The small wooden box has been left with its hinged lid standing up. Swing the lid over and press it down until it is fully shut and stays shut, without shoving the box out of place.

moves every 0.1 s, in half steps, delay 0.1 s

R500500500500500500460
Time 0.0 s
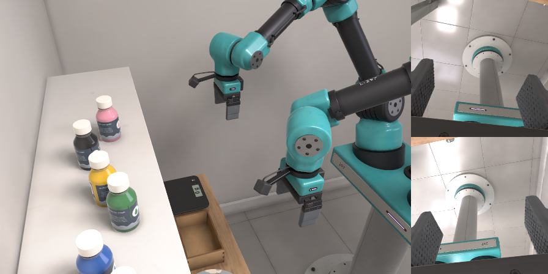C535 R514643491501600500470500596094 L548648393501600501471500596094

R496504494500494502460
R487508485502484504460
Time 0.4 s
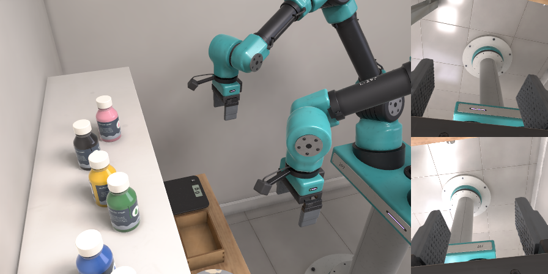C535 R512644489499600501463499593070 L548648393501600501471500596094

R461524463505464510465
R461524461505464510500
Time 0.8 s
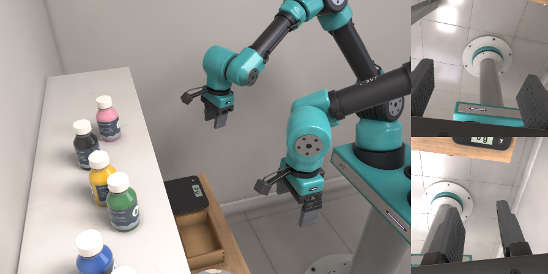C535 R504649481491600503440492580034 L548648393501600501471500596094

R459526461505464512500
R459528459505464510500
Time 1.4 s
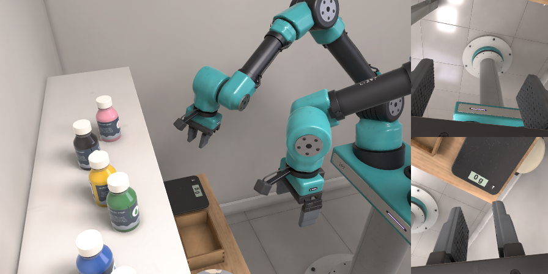C535 R491658467478598503415479548030 L548648393501600501471500596094

R461526457505464512500
R461524459505464512500
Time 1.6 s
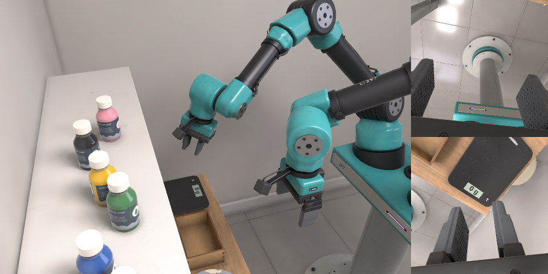C535 R486661462474597502410476536030 L548648393501600501471500596094

R463522459505464510500
R461524457505464510500
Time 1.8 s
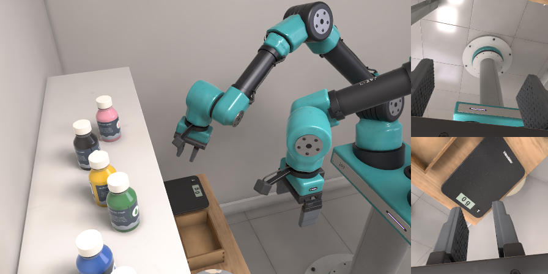C535 R482663458470596500407471523030 L548648393501600501471500596094

R461526457505464512500
R459526459505464512500
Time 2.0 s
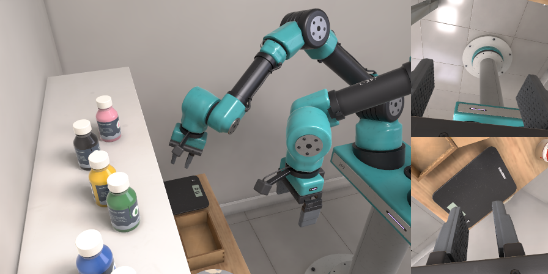C535 R478666453467594498406468510030 L548648393501600501471500596094

R461524461505464512500
R463524461505464512500
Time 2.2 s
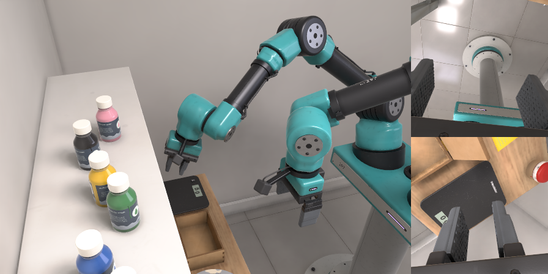C535 R473668449464593495407464496030 L548648393501600501471500596094

R471518466503470510500
R480514475502476506500
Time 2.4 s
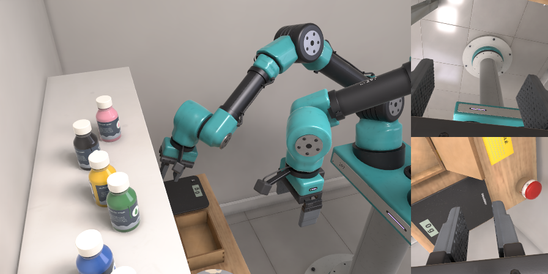C535 R470671445461592492410460483030 L548648393501600501471500596094

R489508487502484504500
R496502496
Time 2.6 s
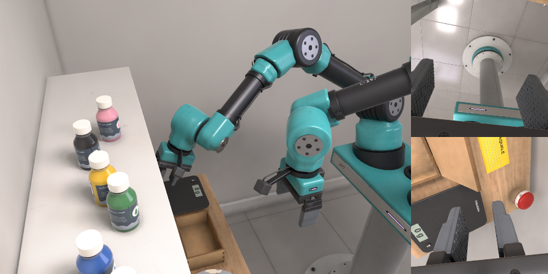C535 R468672442460591489412459476030 L548648393501600501471500596094

hold
hold
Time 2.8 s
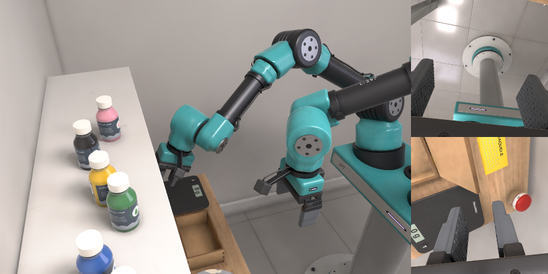C535 R467672442460591489413459474030 L548648393501600501471500596094

R498518476
R496534454
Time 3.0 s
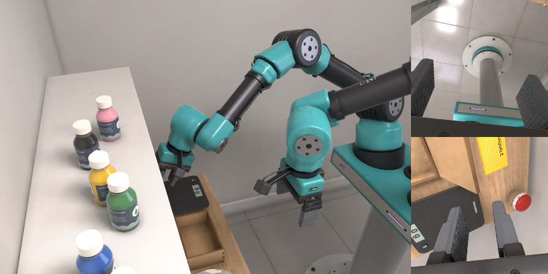C535 R467672442460591489413458475030 L548648393501600501471500596094

R496544450
R497540460
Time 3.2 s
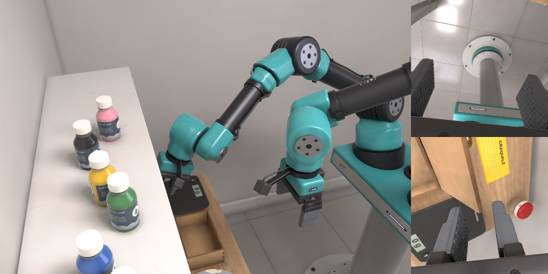C535 R467677436460591489413459474030 L548648393501600501471500596094

R504536474
R515524489
